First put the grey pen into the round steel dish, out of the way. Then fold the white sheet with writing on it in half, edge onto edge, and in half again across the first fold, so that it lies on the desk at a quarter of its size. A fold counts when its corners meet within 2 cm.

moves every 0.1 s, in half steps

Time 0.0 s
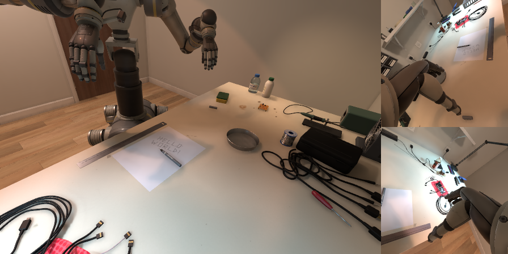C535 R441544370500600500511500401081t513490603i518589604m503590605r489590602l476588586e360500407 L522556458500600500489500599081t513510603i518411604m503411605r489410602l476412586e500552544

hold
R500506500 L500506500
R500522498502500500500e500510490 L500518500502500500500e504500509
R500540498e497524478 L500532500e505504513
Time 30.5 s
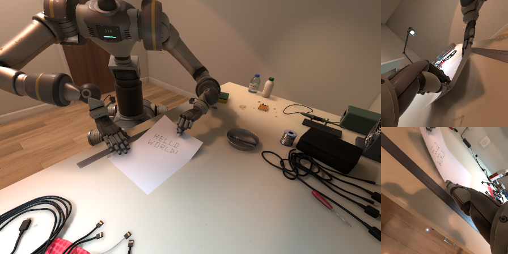C535 R435619385494600504577507437025t546587562i522621581m504630584r485622582l466603571e341559394 L500607393470588464556547568000t512466606i521459605m505459607r492466552l482466547e523579501

Rm500485514 L483454479526500480500
Rm500486513 L475446470526500478500
L467446462526500478500
Rm500486513 L464454456526500478500e538464398
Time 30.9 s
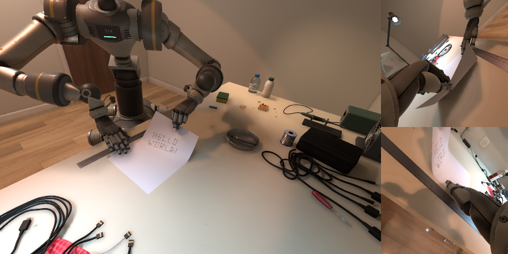C535 R435619385494600504577507437025t546587562i522621581m504629585r485622582l466603571e341559394 L495596388484597482562524575000t512466606i521459605m505459607r492466552l482466547e537566487

Rm500485513 L463466451526498480500e505504389
L460474447526498480500e482526379
L455482444526500480500
L453488441526500478500
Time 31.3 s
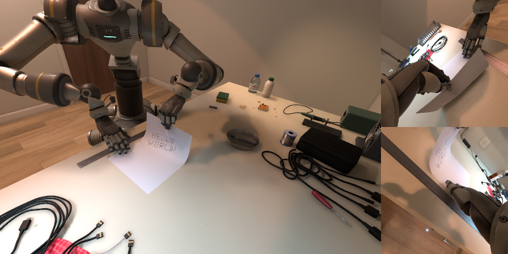C535 R435619385494600504577507437025t546587562i522621581m503629585r485622582l466603571e341559394 L487591378500600502563499577000t512466606i521459605m505459607r492466552l482466547e535569461

Rm501486513 L450494439526500478500
L450502439526500478500e446498379
L453512441526500478500e442492390
L453518443526500478500
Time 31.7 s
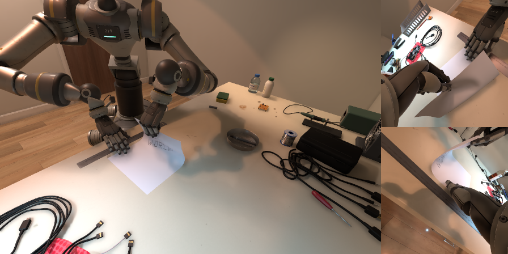C535 R435619385494600504577507437025t546587562i522621581m504629586r485622582l466603571e341559394 L477591366516596521561473575000t512466606i521459605m505459607r492466552l482466547e524569435

L453526444526500478500
L456532446526500478500
L459540451526500478500
L462548455526502478500
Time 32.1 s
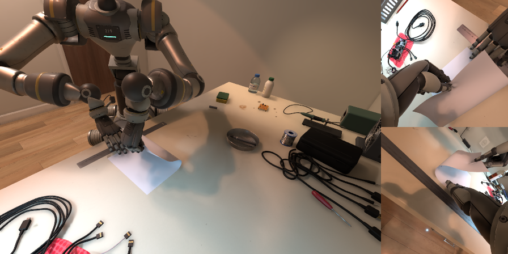C535 R435619385494600504577507437025t546587562i522621581m504629586r485622582l466603571e341559394 L468598355531586540554449567000t512466606i521459605m505459607r492466552l482466547e507567417

L469548460526502478500
L477544468526500478500
Rm500486513 L483538479t500493498i498503499m500504498
L489532486494500501500t500499499i499498500m500498498r500500501l500500501
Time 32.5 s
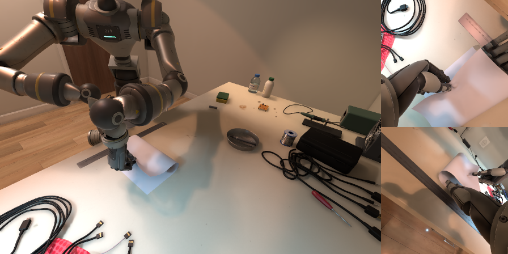C535 R435619385494600504577507437025t546587562i522621581m504629586r485622582l466603571e341559394 L463607349543573554546431556000t512466606i521459605m506459607r492466552l482466547e492563406

L494526491481500514500r500500502l500501502
L497522495474500522500t500503499i500494500m499494499
L499516496470500525500t500500499i499498500m499499499r500500502
L499512496470500525500t500503499i499495500m500496500l500500501
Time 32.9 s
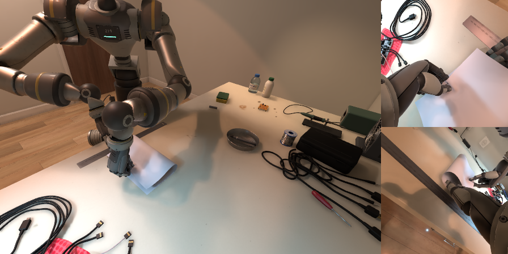C535 R435619385494600504577507437025t546587562i522621581m504629586r485622582l466603571e341559394 L462612347532586540554449566000t513467605i521454605m505454605r492466554l482467549e497569412

L500510498470500523500i499498500m500498500
Rm500486512 L498508498470500523500t500506499i500495500m500495500
L500508500470500525500t500503500i500498500m500498500
L502508500472500524500t500506500i500495500m500495500
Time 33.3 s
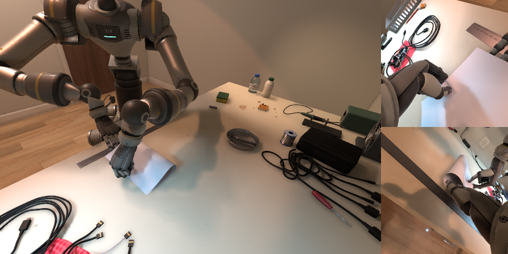C535 R435619385494600504577507437025t546587562i522621581m504629586r485622582l466603571e341559394 L461614346516597519561475575008t513471604i520450605m505451605r492466555l482467550e505575422

L502508502472500524500t500503501i500497500m500497500
L502504502470500525500t500506500i500494500m500494500
L503504503472500522500t500508500i500493500m500492500
L505504503476498520500i500494500
